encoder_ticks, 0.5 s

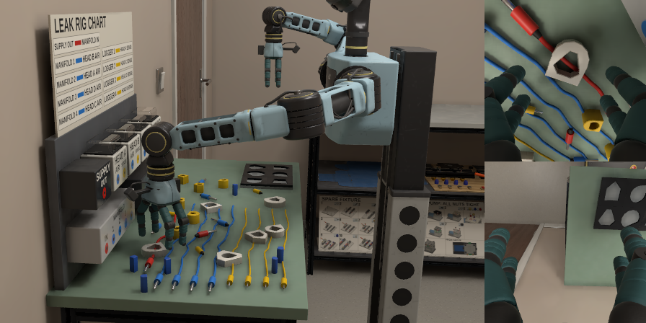R joints 53 117 -26 128 -58 103 114, 273 -387 287, 0 0 -100, 0 100 0, 112, tips 19 -66 131, 19 66 131, -19 66 131, -19 -66 131. L joints 84 60 -96 66 -88 79 -38, 532 454 41, 0 0 -100, 71 -71 0, 83, tips 19 50 131, 19 -50 132, -19 -50 132, -19 50 132. Torso joints 709. Base. Camera 326 1698 542, 2 -97 -25, -100 -3 2
2656,3379,1757,3509,1391,3217,3347,112,19,-66,131,19,66,131,-19,66,131,-19,-66,131,3007,2730,960,2804,1042,2948,1611,83,19,50,131,19,-50,132,-19,-50,132,-19,50,132,709,0,0,2048

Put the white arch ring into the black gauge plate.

2656,3378,1758,3509,1391,3217,3348,112,19,-66,131,19,66,131,-19,66,131,-19,-66,131,2987,2717,957,2787,1041,2926,1609,65,19,39,131,19,-38,131,-19,-38,131,-19,38,131,709,0,0,2048
